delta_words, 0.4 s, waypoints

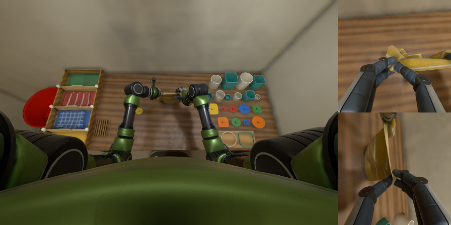R 61 782 442, -37 64 67, 0 -72 69, 0, tips 0 -5 146, 12 4 148, -12 4 147. L -80 782 442, 11 86 49, 98 0 -22, 0, tips 0 7 146, 12 -5 148, -12 -4 147. Base. Head 0 69. Camera 963, 0 93 36, 100 0 0

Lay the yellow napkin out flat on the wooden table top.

R right 27 down 104 near 142 tipnear 9t500513494i500489494m500491496 L right 27 down 103 near 141 tipnear 4 ccw 1 tipleft 3 open 1t500486493i500512494m500510495 B500500500 E500500
